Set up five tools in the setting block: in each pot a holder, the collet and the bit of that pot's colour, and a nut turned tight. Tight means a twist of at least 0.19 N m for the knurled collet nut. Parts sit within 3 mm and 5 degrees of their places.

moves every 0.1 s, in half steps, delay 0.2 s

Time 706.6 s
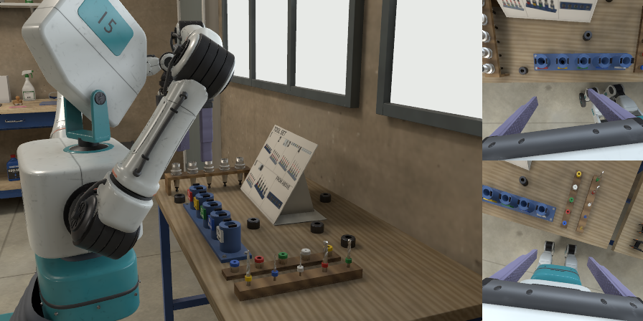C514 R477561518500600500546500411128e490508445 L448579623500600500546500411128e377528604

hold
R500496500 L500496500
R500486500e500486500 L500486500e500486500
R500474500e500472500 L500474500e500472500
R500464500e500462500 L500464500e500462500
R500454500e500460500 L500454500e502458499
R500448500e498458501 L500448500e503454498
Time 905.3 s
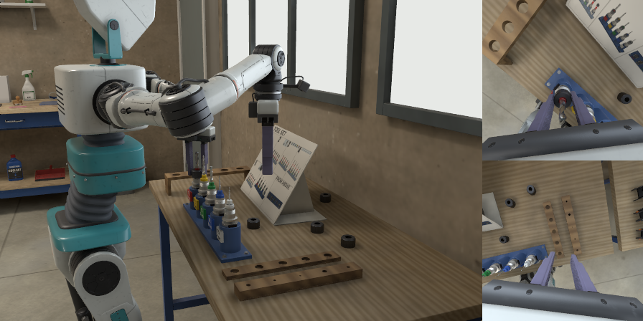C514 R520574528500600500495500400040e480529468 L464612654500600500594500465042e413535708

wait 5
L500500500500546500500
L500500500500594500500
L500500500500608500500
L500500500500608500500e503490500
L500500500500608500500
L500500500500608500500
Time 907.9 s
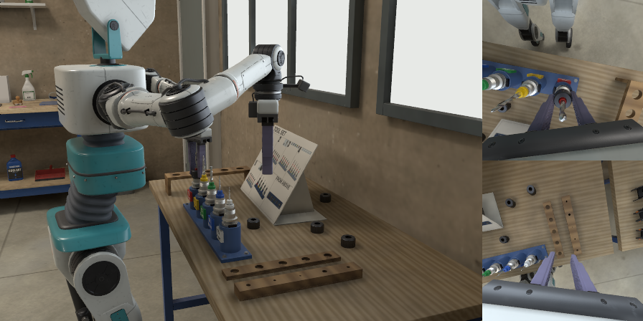C514 R520574528500600500495500400040e480529468 L464612654499600500447500585042e413532708

L501500501500610500500
L501500501500608500500e500496500
L501500501500600500512
L501500501500562500500
L501500499500522500500
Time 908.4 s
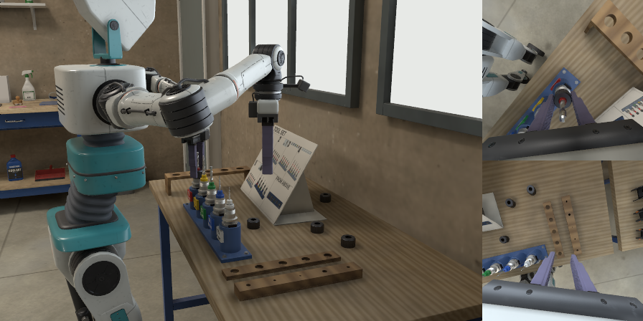C514 R520574528500600500495500400040e480529468 L464612654500600500546500589042e413531708

hold
L499500499500492500500
L499500501500452500500
L500500500500412500500e500500500
L500500500500394500500
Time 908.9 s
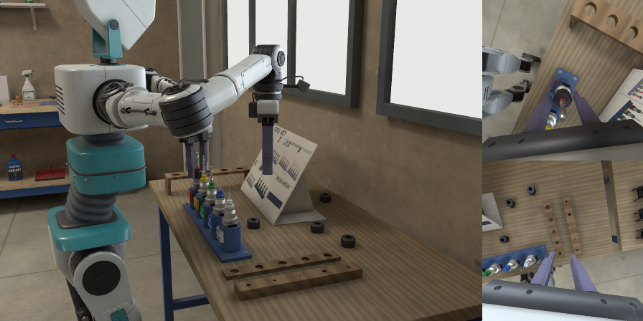C514 R520574528500600500495500400040e480529468 L464612654500600500555500583054e413531708

L500500500500392500500
L500500500500392500500e500498500
Re499498499 L500502500500392500500
L500500500500392500500
L500500500500392500500
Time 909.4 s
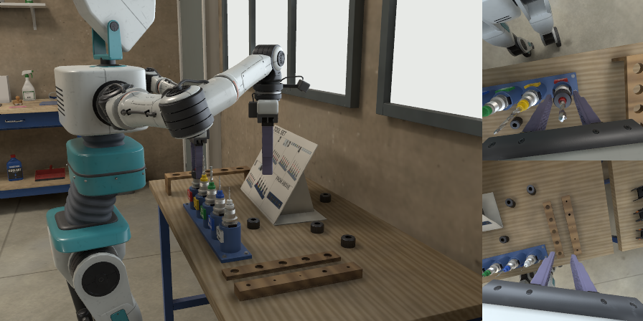C514 R520574528500600500495500400040e480529468 L464612654500600500459500591054e413532708

L500500500500392500500
L500500500500392500500
L500500500500392500500e500500500
L500500500500392500500
L500500500500392500500
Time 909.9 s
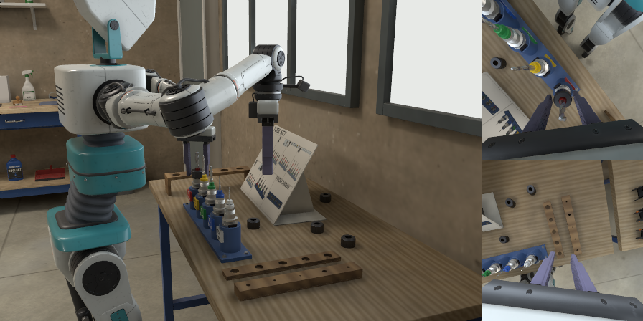C514 R520574528500600500495500400040e480529468 L464612654500600500401500511054e413533708

L500500500500392500500e500502500
L500500500500392500500
L499500499500392500500
L500500500500390500500e501502501
L500500500500390500500
